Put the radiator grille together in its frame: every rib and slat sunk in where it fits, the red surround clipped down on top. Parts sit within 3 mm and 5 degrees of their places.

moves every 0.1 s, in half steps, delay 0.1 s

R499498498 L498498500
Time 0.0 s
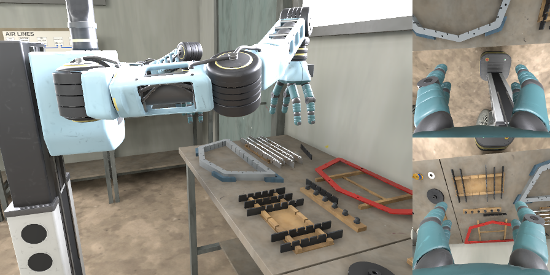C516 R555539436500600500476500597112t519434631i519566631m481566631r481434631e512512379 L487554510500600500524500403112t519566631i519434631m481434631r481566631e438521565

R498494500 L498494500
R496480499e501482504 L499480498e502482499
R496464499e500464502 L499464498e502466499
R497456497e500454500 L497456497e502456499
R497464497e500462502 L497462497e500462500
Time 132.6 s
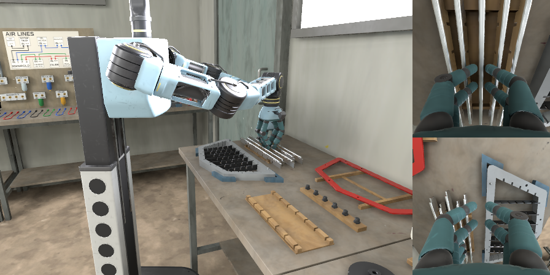C516 R560582518500600500405500469013t519485631i519514631m481514631r481486631e514531457 L571605569500600500405500469012t519514631i519486631m481486631r481514631e504527599

Lt500495500i500505500m500505500r500496500
Lt500499500i500502500r500496500
Lt500498499i500502499m500502499r500499500
Lt500490495i500514493m500514493r500488494
Lt500482491i500525486m500525486r500476487
Lt500478488i500531480m500531480r500470481
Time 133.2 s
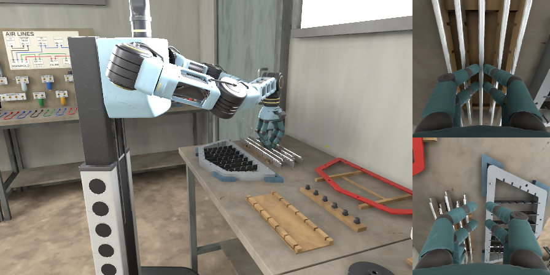C516 R560582518500600500405500469013t519485631i519514631m481514631r481486631e514531457 L571605569500600500405500469003t519509631i519490631m481490631r481510630e504527599

L496486499
L496468499t500480489
L495450497
L487438493
L468444480
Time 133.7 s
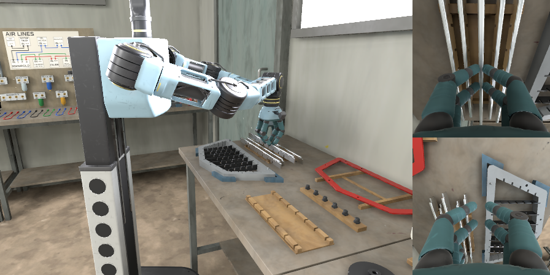C516 R560582518500600500405500469013t519485631i519514631m481514631r481486631e514531457 L571599569500600500405500469001t519508630i519491630m481491631r481509630e504525601

L439462465e479480526
L417482451
L402492444
L397498440
L397498440
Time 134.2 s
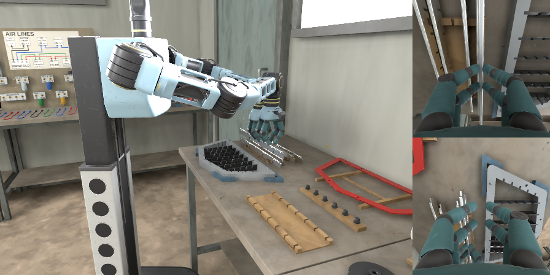C516 R560582518500600500405500469013t519485631i519514631m481514631r481486631e514531457 L556592560501600500405501469001t519508630i519491630m481491631r481509630e498521607

L402500444
L409504449
L430510458
L453520472
L475522486
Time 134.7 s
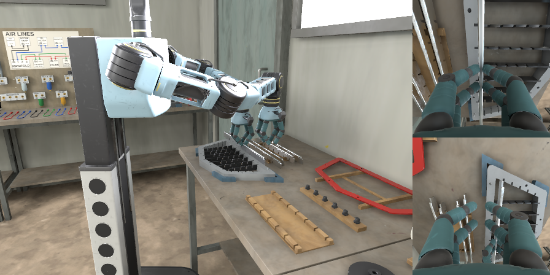C516 R560582518500600500405500469013t519485631i519514631m481514631r481486631e514531457 L536594549501600500405501469001t519508630i519491630m481491631r481509630e493522610

L487514493
hold
hold
hold
hold
L498504500502500500500
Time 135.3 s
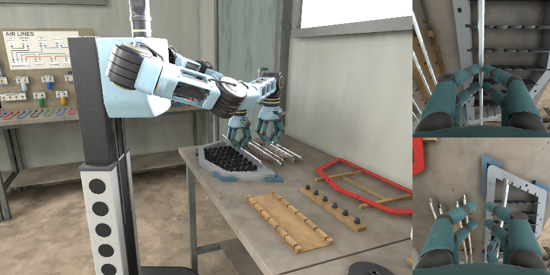C516 R560582518500600500405500469013t519485631i519514631m481514631r481486631e514531457 L534596548500600500405500469001t519508630i519491630m481491631r481509630e493523610

L498510501504502501500
L498514501
L498514500
L499510496
L499506494
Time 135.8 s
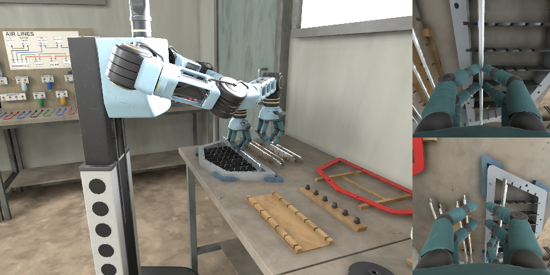C516 R560582518500600500405500469013t519485631i519514631m481514631r481486631e514531457 L534599548499600502405500470001t519508630i519491630m481491631r481509630e494524609

L499508496499500498500
L499512498497500497500
hold
hold
L499500498
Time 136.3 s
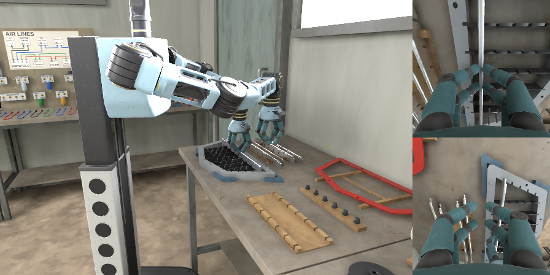C516 R560582518500600500405500469013t519485631i519514631m481514631r481486631e514531457 L534601548501600500405501470001t518508630i519491630m481491631r481509630e494525609

hold
hold
L497506497
L497514497
L498520500
L498520500
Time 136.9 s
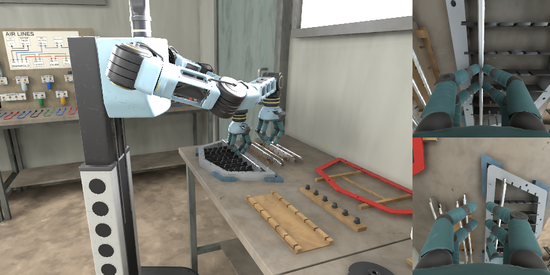C516 R560582518500600500405500469013t519485631i519514631m481514631r481486631e514531457 L534603548500600500405500470001t518508630i519491630m481491631r481509630e494526609

L498514500
hold
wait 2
Lt500485493i500524486m500524486r500477487
Lt500495498i500509496m500509496r500492496
Lt500501500i500499500m500499500r500501500
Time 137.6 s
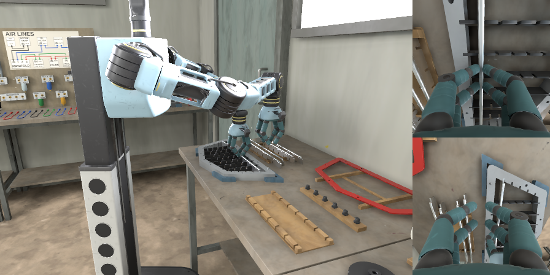C516 R560582518500600500405500469013t519485631i519514631m481514631r481486631e514530457 L534605548501600500405501470002t519509630i519490630m481491631r481509630e494526609

Lt500503500i500497500m500497500r500503500
Lt500505500i500495500m500495500r500505500
Lt500507500i500493500m500493500r500507500
Lt500506500
Li500495501m500494501
Li500495501m500494501
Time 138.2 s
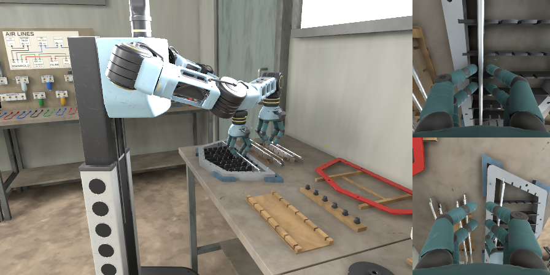C516 R560582518500600500405500469013t519485631i519514631m481514631r481486631e514530457 L534606548500600500405500470015t519517631i519485630m481485630r481516630e494527609

L500494498i500495501
L500486498i500495501m500495501
L500474498i500495501m500495501
L502462500m500496501r500500501
L518448512i500501500m500501500
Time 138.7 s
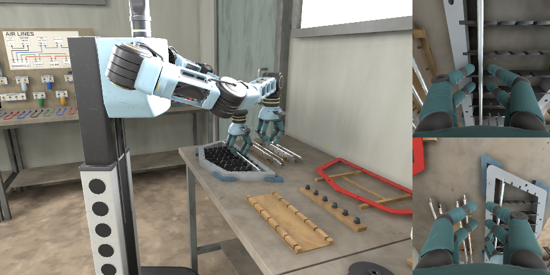C516 R560582518500600500405500469013t519485631i519514631m481514631r481486631e514530457 L534603548501600500405501470021t519518631i519480631m481480631r481518630e494526609

L539442528
L565458545
L583478557500498502500i500502500
L588494560i500501500m500501500
L581500555
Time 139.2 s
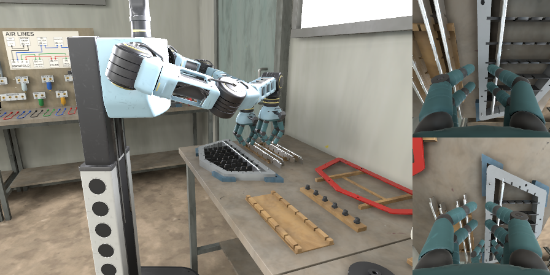C516 R560582518500600500405500469013t519485631i519514631m481514631r481486631e514531457 L545594556500600500405500470021t519518631i519481631m481481631r481518631e494522610

L560510541
L539518528e517498488
L518516512e513500491
hold
hold
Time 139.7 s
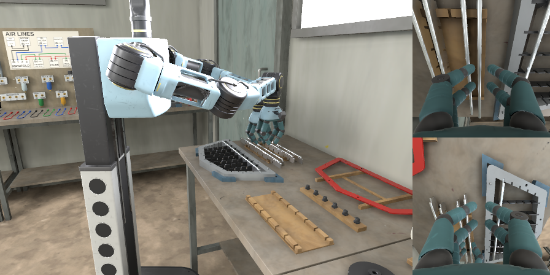C516 R560582518500600500405500469013t519485631i519514631m481514631r481486631e514531457 L558597565499600500405499469020t519518631i519482631m481482631r481518631e498522607

hold
L498508500t500497501i500504500m500504500r500497500
L498518500t500496499i500508497m500508497r500491497
L498526500t500497500i500503500m500503500r500497500
L498528500t500495498i500509497m500509497r500491497
